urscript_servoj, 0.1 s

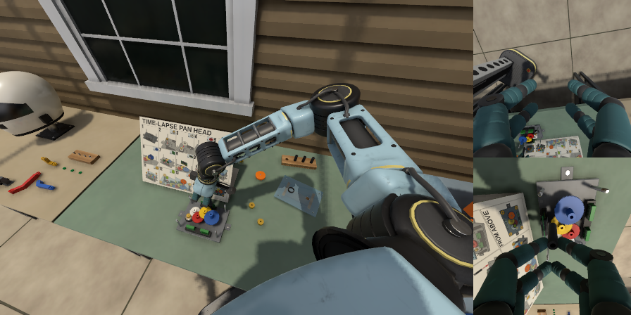R joints 92 40 -113 115 -106 59 127, 434 -90 141, 17 15 -97, -67 74 0, 8, tips 19 -11 131, 19 13 130, -19 5 128, -19 -7 128. L joints 95 120 -67 126 -75 113 44, 236 472 371, 0 0 -100, 82 57 0, 40, tips 19 28 131, 19 -28 131, -19 -28 131, -19 27 131. Torso joints 796. Base. Head -30 48. Camera 121 -38 674, 58 -34 -74, -50 -87 0
servoj([1.6140, 0.6992, -1.9675, 2.0041, -1.8530, 1.0362, 2.2203]) # right
rq_move(237) # right
set_thumb([0.019, -0.011, 0.131]) # right
set_index([0.019, 0.013, 0.130]) # right
set_middle([-0.019, 0.005, 0.128]) # right
set_ring([-0.019, -0.007, 0.128]) # right
servoj([1.6573, 2.0912, -1.1685, 2.2019, -1.3130, 1.9727, 0.7650]) # left
rq_move(164) # left
set_thumb([0.019, 0.028, 0.131]) # left
set_index([0.019, -0.028, 0.131]) # left
set_middle([-0.019, -0.028, 0.131]) # left
set_ring([-0.019, 0.027, 0.131]) # left
set_torso([0.796])
set_base([0.000, 0.000, 0.0000])
set_head([-0.5238, 0.8380])

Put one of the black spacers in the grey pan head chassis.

servoj([1.5691, 0.4494, -1.9030, 1.8460, -1.8336, 1.0667, 2.2929]) # right
rq_move(255) # right
set_thumb([0.019, -0.002, 0.127]) # right
set_index([0.019, -0.001, 0.125]) # right
set_middle([-0.019, -0.002, 0.125]) # right
set_ring([-0.019, 0.001, 0.125]) # right
servoj([1.6578, 2.0919, -1.1689, 2.2009, -1.3117, 1.9732, 0.7638]) # left
rq_move(163) # left
set_ring([-0.019, 0.029, 0.131]) # left
set_base([0.000, 0.000, 0.0001])
